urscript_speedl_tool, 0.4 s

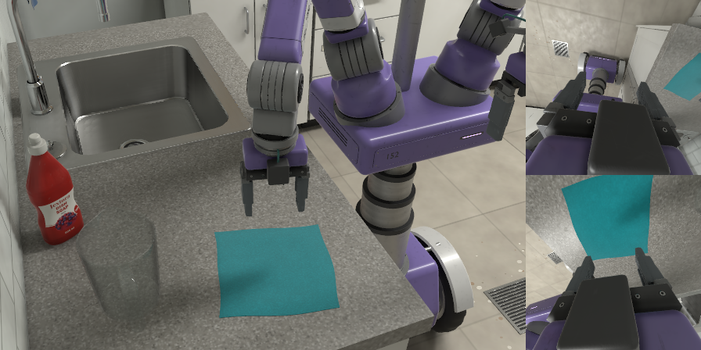R 16 633 704, 0 100 0, -99 0 -13, 76. L 415 518 766, 0 100 0, -93 0 -36, 94. Camera 764, 0 63 78, 100 1 0

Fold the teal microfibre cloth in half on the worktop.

speedl(in_tool([-0.002, -0.001, 0.015, 0.00, 0.00, 0.02]), a=5) # right
rq_move(49) # right
speedl(in_tool([0.000, 0.000, 0.000, 0.00, 0.00, 0.00]), a=5) # left
rq_move(0) # left
